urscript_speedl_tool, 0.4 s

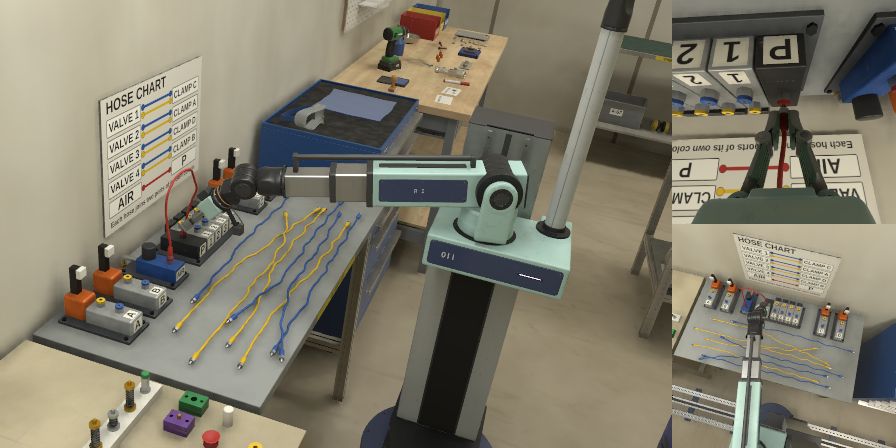R -289 924 1676, -66 73 21, -30 0 -95, 11. Base. Camera 1020, 6 46 88, 99 -12 0

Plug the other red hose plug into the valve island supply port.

speedl(in_tool([0.011, -0.002, 0.014, 0.00, 0.03, 0.00]), a=5)
rq_move(255)
set_base([0.000, 0.000, 0.000])
